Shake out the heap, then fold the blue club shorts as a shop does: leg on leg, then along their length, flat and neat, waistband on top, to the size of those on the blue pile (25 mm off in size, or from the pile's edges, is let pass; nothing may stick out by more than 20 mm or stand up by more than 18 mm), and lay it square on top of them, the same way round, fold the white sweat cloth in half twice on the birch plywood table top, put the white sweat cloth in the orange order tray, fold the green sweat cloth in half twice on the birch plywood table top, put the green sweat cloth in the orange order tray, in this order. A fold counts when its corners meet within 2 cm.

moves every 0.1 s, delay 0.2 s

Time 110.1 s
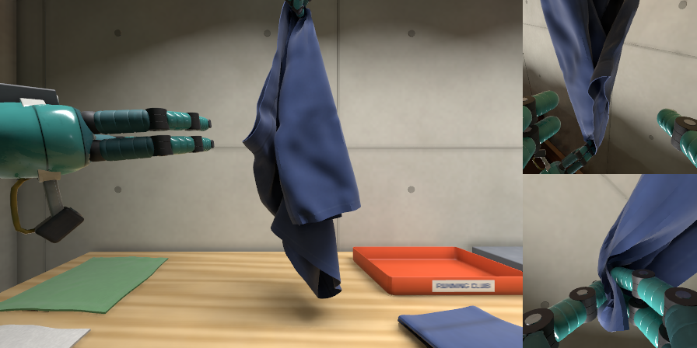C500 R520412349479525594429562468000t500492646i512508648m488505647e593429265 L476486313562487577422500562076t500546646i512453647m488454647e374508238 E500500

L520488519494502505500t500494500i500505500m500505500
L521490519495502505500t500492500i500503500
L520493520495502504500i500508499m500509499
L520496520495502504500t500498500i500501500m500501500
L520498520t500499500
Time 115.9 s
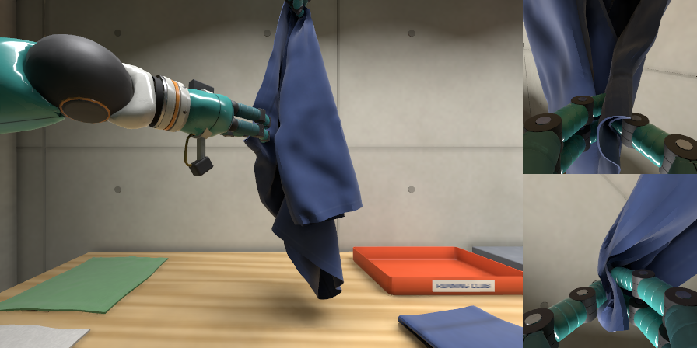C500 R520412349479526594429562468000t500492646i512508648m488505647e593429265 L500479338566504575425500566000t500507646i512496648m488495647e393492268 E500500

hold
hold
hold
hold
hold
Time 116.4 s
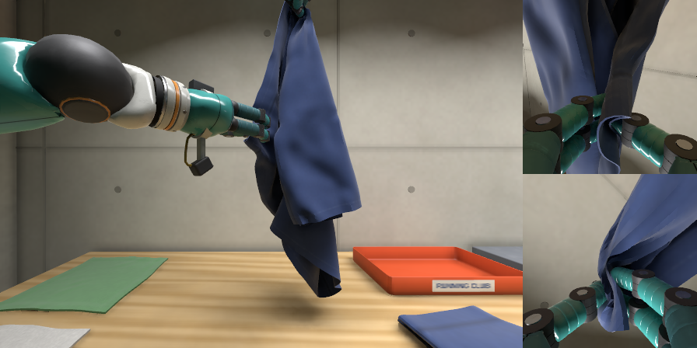C500 R520412349479526594429562468000t500492646i512508648m488505647e593429265 L500479338566504575425500566000t500507646i512496648m488495647e393492268 E500500

hold
hold
hold
hold
hold
hold
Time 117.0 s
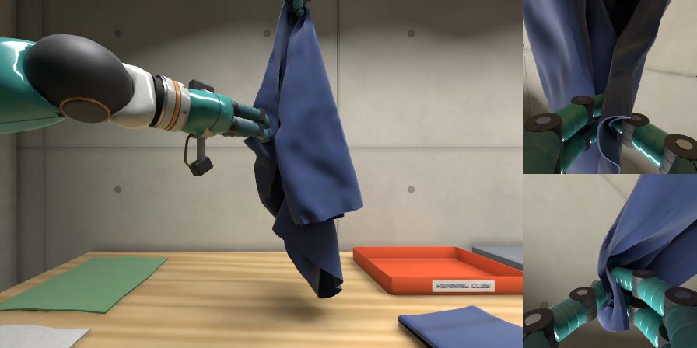C500 R520412349479526594429562468000t500492646i512508648m488505647e593429265 L500479338566504575425500566000t500507646i512496648m488495647e393492268 E500500

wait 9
R501501501501498498500 L498497501501501503500
R503503501501496497500 L496494503503501506500
R505504501502495495500 L493490505504502508500
R505505502502493494500 L491488506505502510500
R505507503503492493500 L489485507507502512500
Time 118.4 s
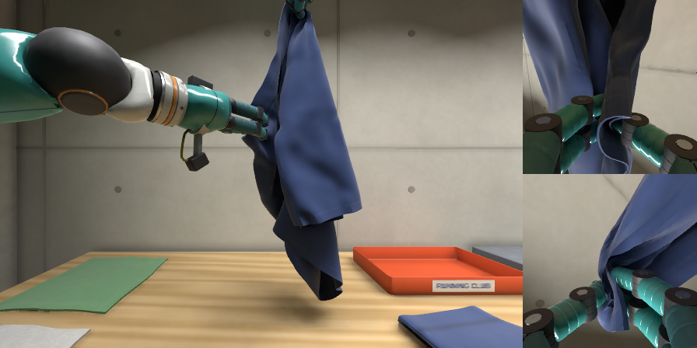C500 R521413350476525594433566465000t500492646i512508648m488505647e596430264 L498477339567506574427492568000t500507646i512496648m488495647e391486267 E500500

R506508504503491492500 L489484507507503514500
R506507504503491492500 L489484507507503514500
R506506503503491492500 L488484507507503514500
R506507503503490492500 L488485507507503514500
R506508503503490492500 L489483507507503514500
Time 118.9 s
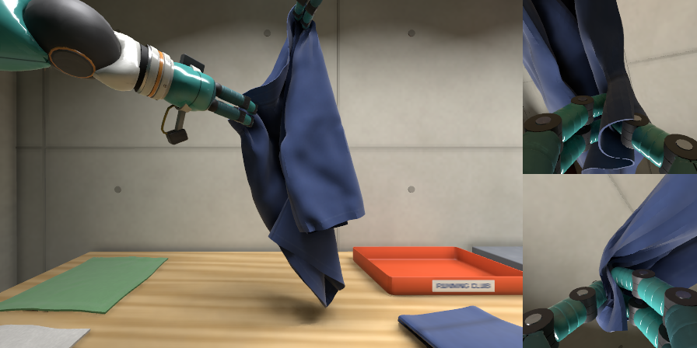C500 R524417352465525590450576459000t500492646i512508648m488505647e602435263 L492469343569514571436466568000t500507646i512496648m488495647e388465263 E500500

R506508504503491492500e509504496 L490484507506502514500
R507507504503491492500 L490484507506502514500
R506506503503491492500 L489484507507503514500
R506506503503491492500 L490484506507503513500
R505506503502492493500 L490486506506502512500e516458485
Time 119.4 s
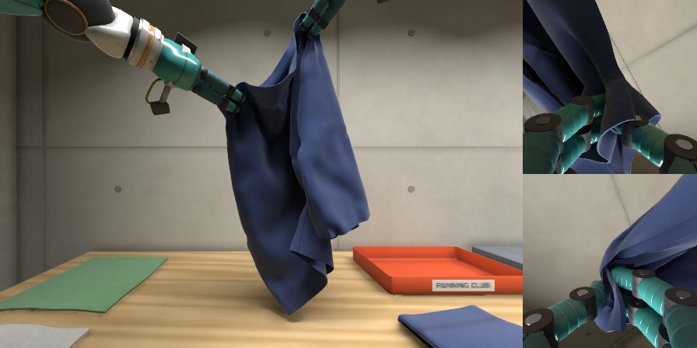C500 R528426354454526585469585457000t500492646i512508648m488505647e606443261 L487466348569522569452442566000t500507646i512496648m488495647e390448259 E500500

R505506503502493494500 L490486506506501511500e510476490
R504506503502493494500 L491487506506501511500e498500498
R504507503503492493500 L490488507506502512500e493514504
R505504502504491492500 L489483506507503513500e495511503
R507509504502492491500 L489487507506503514500e500505504
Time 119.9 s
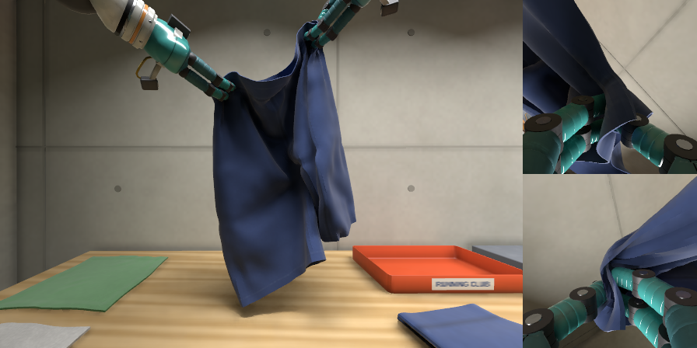C500 R530429356445529578488590459000t500492646i512509648m488505647e608446262 L481456352565529570470425559000t500507646i512496648m488495647e392439256 E500500

R506509505502491492500 L490486508507503514500
R506507504503491492500 L491483507508503514500
R506507504504491492500 L490484507508503514500
R506507503503491492500 L489484507507503514500
R506508504503491492500 L489484507507503514500
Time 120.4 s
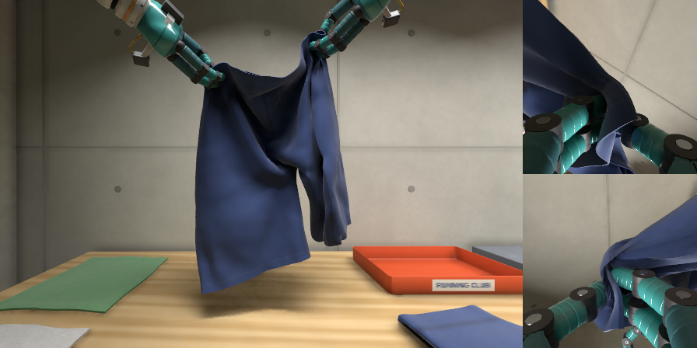C500 R533434357438534571507592462000t500492646i512509648m488505647e609451264 L476450355561536571492414550000t500507646i512496648m488495647e392442258 E500500

R506507504503491491500 L489483507507503514500
R505507504503491491500 L490484507507502513500
R505506503503492493500 L491486506507502512500
R504505502502493494500 L492488505506502510500
R503503501501495495500 L494492504504501508500
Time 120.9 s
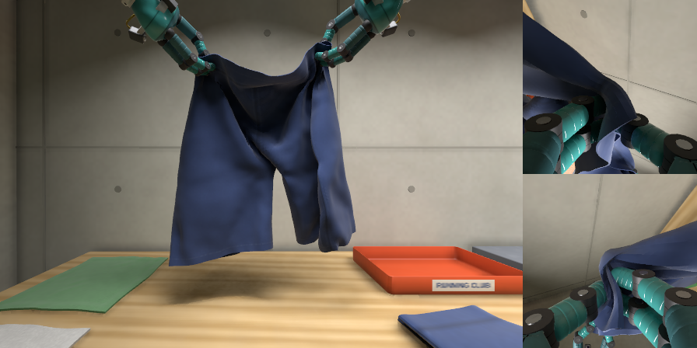C500 R536439359432540561527591470000t500493646i512509648m488505647e606454267 L470442360555541573519409538000t500507646i512496648m488495647e395440259 E500500

R502502501501497497500 L496494502503501505500e502502503
L498497501
hold
hold
hold
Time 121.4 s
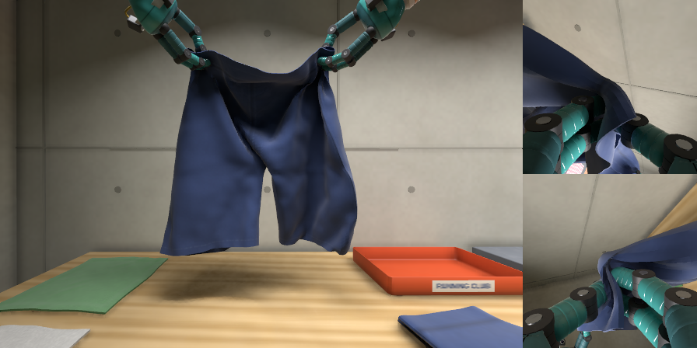C500 R536434359430542558532591473000t500493646i512509648m488505647e605449269 L467435359552542574524409535000t500507646i512496648m488495647e397436258 E500500

hold
R500500501502501501500 L499500500501499499500
R500501502503502502500 L500501501503499497500
R500502503504502503500 L500502503504499495500
R500502504505503504500 L500503504505500494500
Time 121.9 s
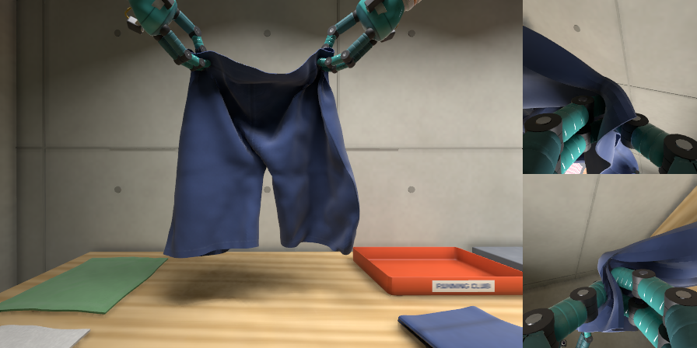C500 R536435360431540560530592474000t500493646i512509648m488505647e607450268 L467435360552540576522408533000t500507646i512496647m488495647e396436258 E500500

R500502505505504505500m500474485 L500503505506500494500
R500503505505504505500 L500502504507499493500
R500503505505504505500 L500502504507499493500
R500503504505504505500 L500502504506499493500
R500503504505503505500 L500502504506499493500
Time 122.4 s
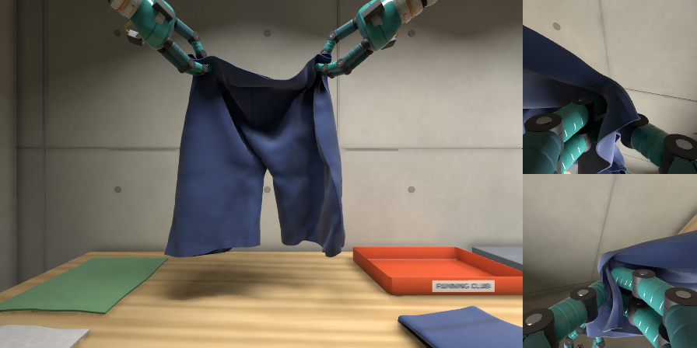C500 R536436363432529567521596480000t500492646i512509648m488505647e610454267 L467436362555525580510403523000t500507646i512497647m488495647e393440257 E500500

R499503504505503505500 L500502503506499493500
R499502504504503504500 L500503503505500494500
R500501502503502503500 L500502502503500496500
L500501501502500498500
hold
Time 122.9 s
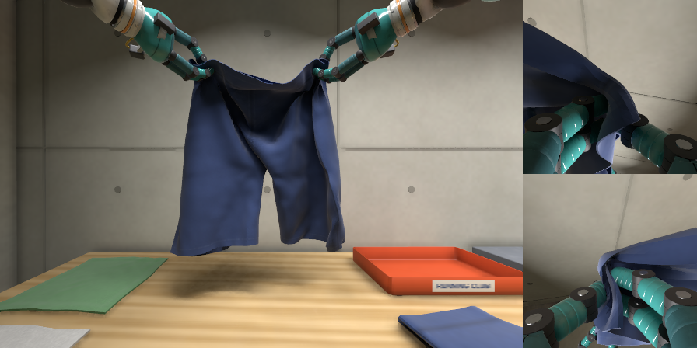C500 R536437365434518573512598487000t500492646i512509648m488505647e613457266 L467437364556511582499401514000t500507646i512497647m488495647e391442257 E500500

R500499500501500500500
hold
hold
hold
hold
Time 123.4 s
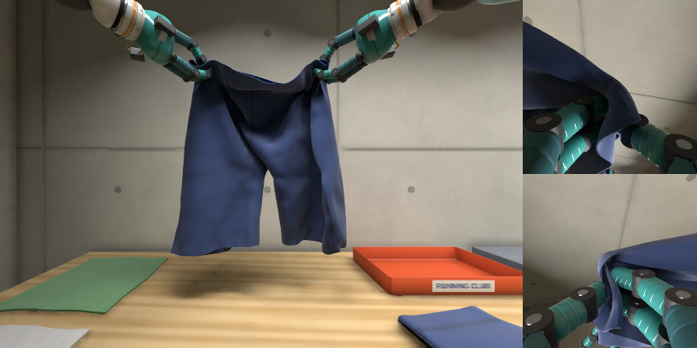C500 R536437365434517573512599488000t500492646i512509648m488505647e613457266 L467437364556510582498401513000t500507646i512497647m488495647e391442257 E500500

R501500500498499499500 L499499500498500500500e502493498
R502499500496498499500 L498499500495499499500e503493499
R503499500494496499500 L497499500493499499500
R503498500492495499500 L497498500491499498500
R503500501491494499500 L496499500490499498500
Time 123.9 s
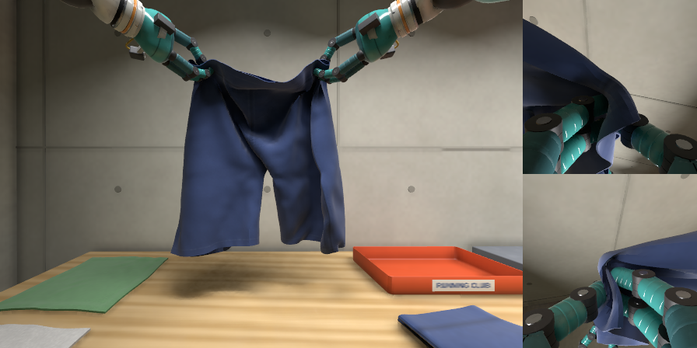C500 R537442365433522571513598482000t500492646i512509648m488505647e611462266 L468442366557515581498402520000t500507646i512497647m488495647e391445259 E500500

R504499500491494498500 L496500500490498498500
R503498500492494498500 L496499500490498498500
R503498500492495499500 L497498500491499498500
R503500500493496499500 L497499500492500499500
R502499500495497499500 L498500500494499499500
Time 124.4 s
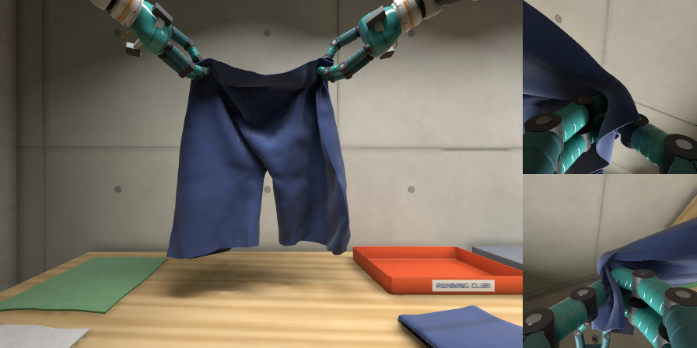C500 R539442365426534558518593468000t500493646i512509648m488505647e605460271 L466442366556527578493407537000t500507646i512497647m488495647e393445260 E500500

hold
L500499499499500500500
R500500499500500500500
hold
L499500500
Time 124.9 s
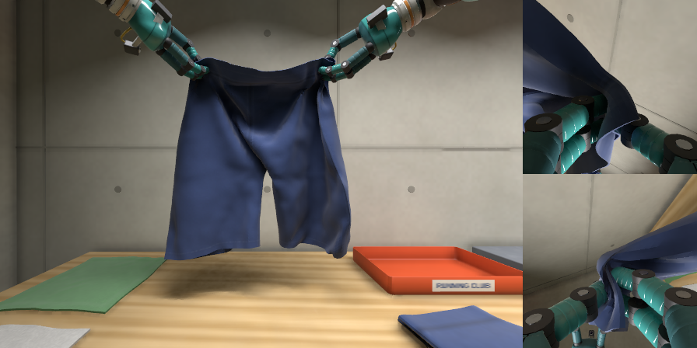C500 R539442365425538554520591464000t500493646i512509648m488505647e602458272 L466442366556532577493410543000t500507646i512497647m488495647e394445261 E500500

hold
hold
hold
hold
hold
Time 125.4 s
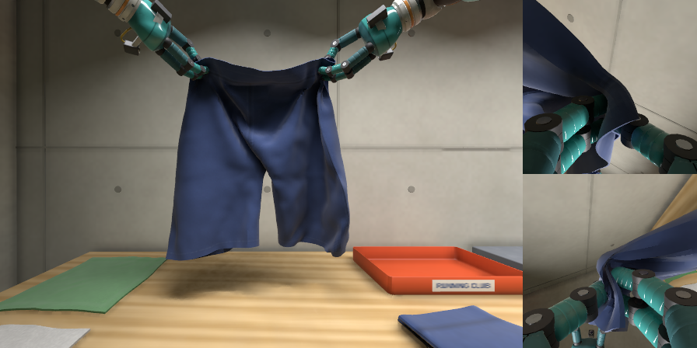C500 R539442365425538554520591464000t500493646i512509648m488505647e602459272 L465442366556532577493410542000t500507646i512497647m488495647e393445261 E500500

hold
hold
hold
hold
hold
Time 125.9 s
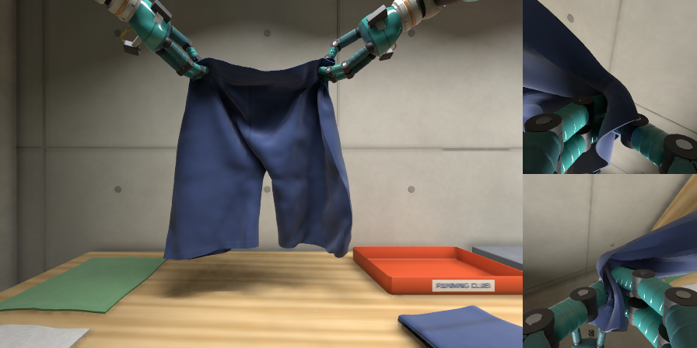C500 R539442365425538554520591464000t500493646i512509648m488505647e602459272 L465442366556532577493410542000t500507646i512497647m488495647e393445261 E500500

hold
hold
hold
hold
hold
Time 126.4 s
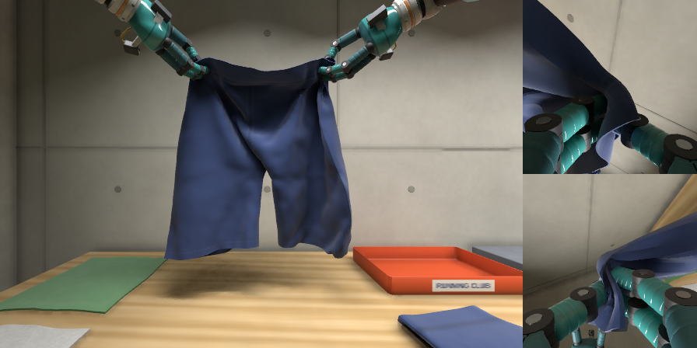C500 R539442365425538554520591464000t500493646i512509648m488505647e602459272 L465442366556532577493410542000t500507646i512497647m488495647e393445261 E500500

hold
hold
hold
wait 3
R501499498497500501500 L499500497499499500500
R502499495493500502500 L499500495498499500500
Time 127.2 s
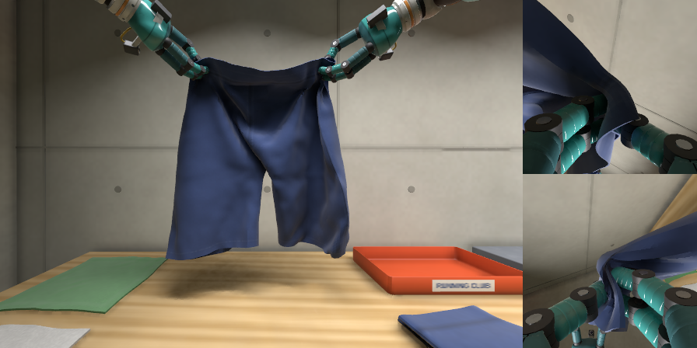C500 R539442365425538554520591464000t500493646i512509648m488505647e602459272 L465442366556532577493410542000t500507646i512497647m488495647e393445261 E500500

R502499491490500503500 L498499492496499500500
R502499489487501504500 L498499489495499500500
R503499489485501505500 L498498488495498500500
R502499489485501505500 L497499488494498500500e498491491
R502500489485501505500 L497499488494499500500
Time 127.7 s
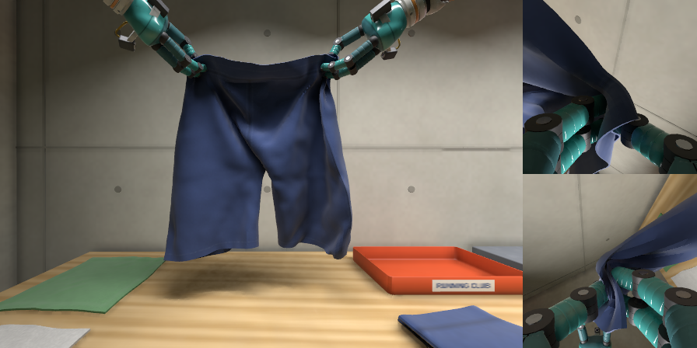C500 R540442361423543547514583446000t500493646i512509648m488505647e602456271 L464442361554537576491413549000t500507646i512497647m488495647e392443258 E500500

R503499489485501505500 L497499489494499500500
R502499489485501506500 L498499489494498500500
R502499489485501505500 L498499488494498499500
R503500489485501505500 L498499488494498499500
R502499489486501505500 L497499489495498500500
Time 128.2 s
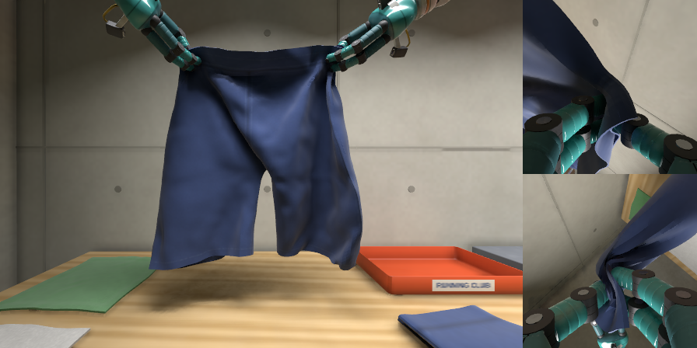C500 R541442355419546537505568427000t500493645i512508648m488505647e601455271 L463442356552544573490418557000t500507646i512497647m488495647e391439255 E500500

R502500492488501504500 L497500491496499500500
R502500494491501503500 L498500494497499500500
L499500497498500500500
R502500499499500500500
hold
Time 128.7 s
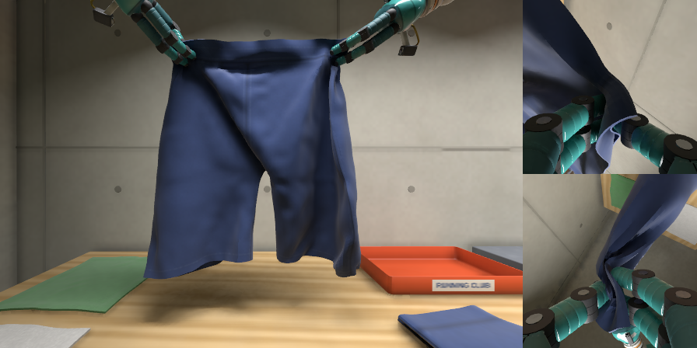C500 R542442351416547528499551414000t500493645i512508648m488505647e601454271 L462442351550550571488423563000t500507646i512497647m488495647e391438253 E500500

hold
hold
R501483500 L499482500
R502473500 L499473500
R501502500 L499502499e499499498
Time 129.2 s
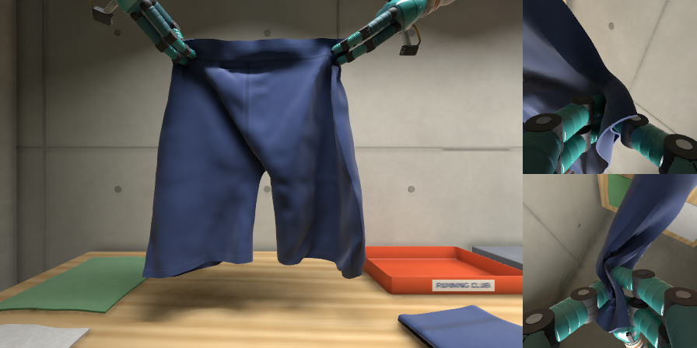C500 R542440351416547528500550414000t500493645i512508648m488505647e599453272 L462439351551550570488424563000t500507646i512497647m488495647e392438254 E500500

R501546501 L499545501e486512495
R502542502 L500542502e489510497
R502490501 L501491501
R500447498 L499447498
R499474496 L497474497
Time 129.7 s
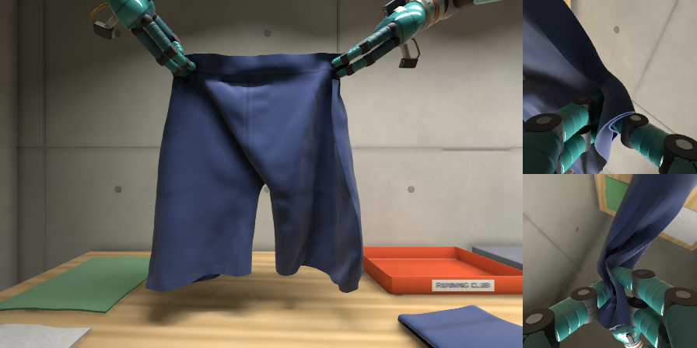C500 R542448352416547528500550413000t500493645i512508648m488505647e602456272 L463448352550550570488424564000t500507646i512497647m488495647e390439253 E500500

R500528499 L497529500
R503554503 L499554503e484515496
R504519502 L500518502
R502477498 L499476497
R500471495 L498471495
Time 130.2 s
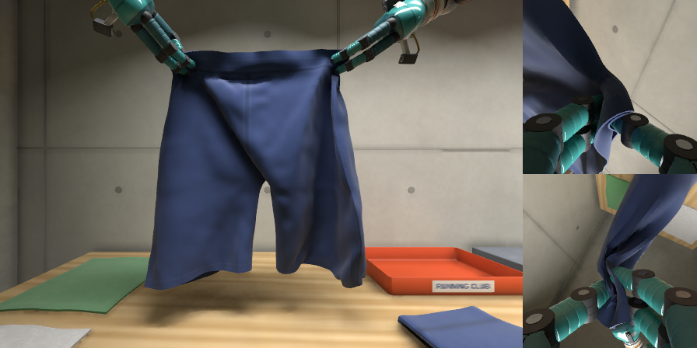C500 R541445351416548526501550413000t500493645i512508648m488505647e604453272 L462445351549551571487424564000t500507646i512497647m488495647e390436251 E500500

hold
R502502503 L500501502
hold
hold
hold
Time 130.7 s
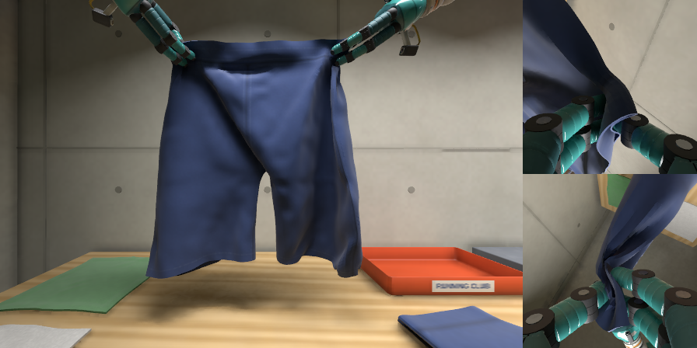C500 R541437351416547526501550414000t500493645i512508648m488505647e600449273 L462437350550550571487424563000t500507646i512497647m488495647e392434251 E500500

hold
hold
hold
hold
hold
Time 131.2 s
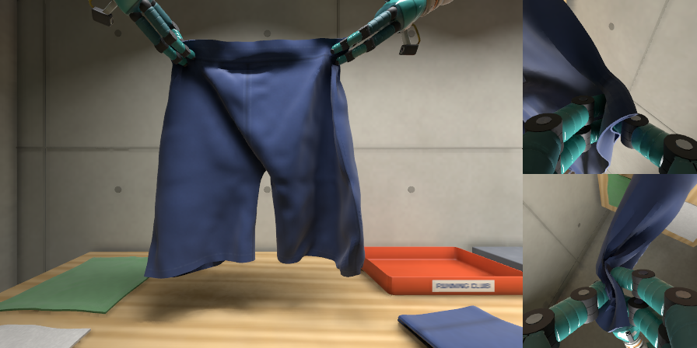C500 R541436350416547526501551414000t500493645i512508648m488505647e600449272 L461437350550550571487423563000t500507646i512497647m488495647e391433251 E500500

hold
hold
hold
hold
hold
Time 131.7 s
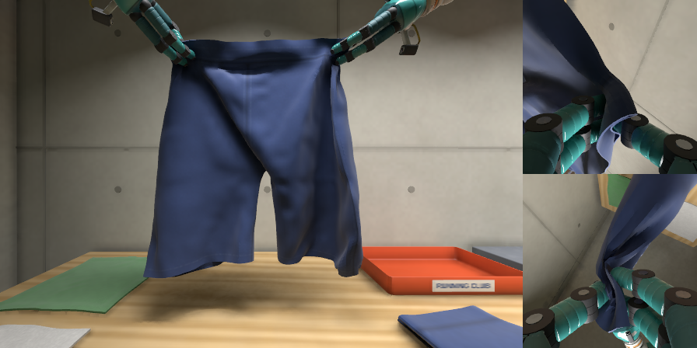C500 R541436350416547526501551414000t500493645i512508648m488505647e600449272 L461437349550550571487423563000t500507646i512497647m488495647e391433251 E500500

hold
hold
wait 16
R503502505501502501500 L500501505500499499500
R504505511502504501500 L501504511501498499500
R504508518502506501500 L503507518502497498500
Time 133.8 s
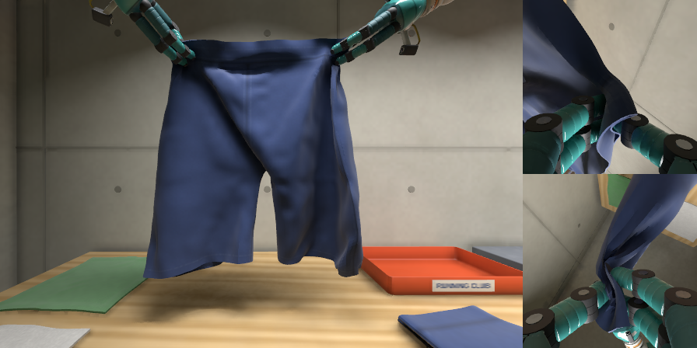C500 R541436351416547527500551414000t500493645i512508648m488505647e600449272 L461437350550550571486424563000t500507646i512497647m488495647e392433251 E500500

R504510522503507501500 L503509522502497497500
R504511525504508501500 L504511525502497497500e511501512
R504512526505509501500 L504511527502496497500e512502513
R505513527505509502500 L504510527502496497500e513504515
R505513528505509502500 L504512528502496497500
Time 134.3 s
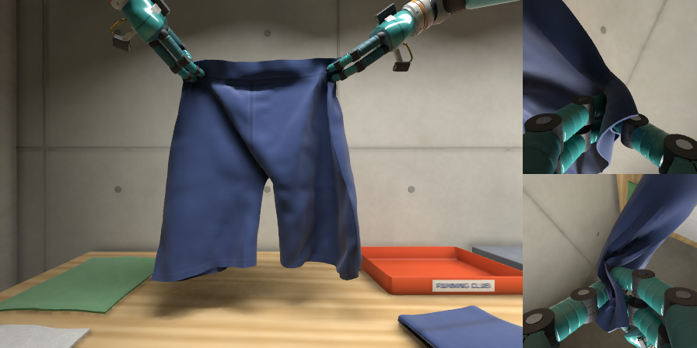C500 R543447363420543541488556418000t500493646i512508648m488505647e599458274 L464447364549546574481423560000t500507646i512497647m488495647e396440260 E500500

R505512528505509502500 L504510528503496496500
R505513527504509502500 L504512528503496496500
R505513527504510501500 L504512528503496496500
R506512528505510501500 L504511528503496497500
R505513528505509502500 L504510527503496497500
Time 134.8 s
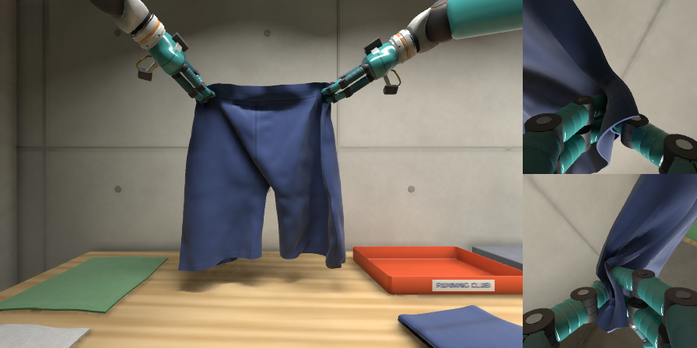C500 R545453378426537556474561425000t500493646i512508648m488505647e596462277 L467454379546540579472422556000t500507646i512497647m488495647e404445269 E500500

R505513528505509502500 L504511528502496496500e520509515
R505512527505510502500 L503511528502496496500
R505512527505510501500 L504510527503496497500
R505512525504508501500 L503509525503496497500
R505509523504507502500 L502508522502496497500
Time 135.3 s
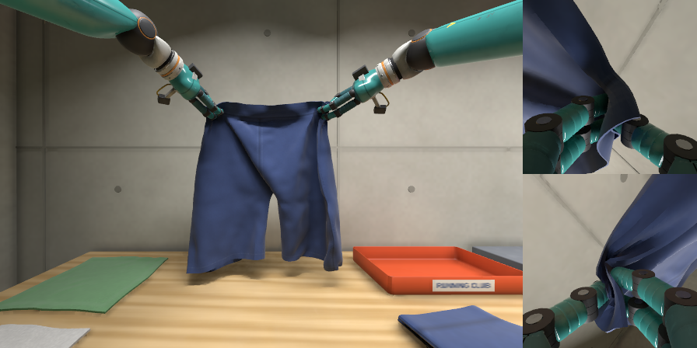C500 R547460393435530570461566436000t500493646i512508648m488505647e589466281 L469460394543535583464422551000t500507646i512497647m488495647e414452278 E500500

R504506518503506501500 L501505517502497498500
R503505512502505500500 L501503511
R503502506 L500500505501499499500
L499500502
hold
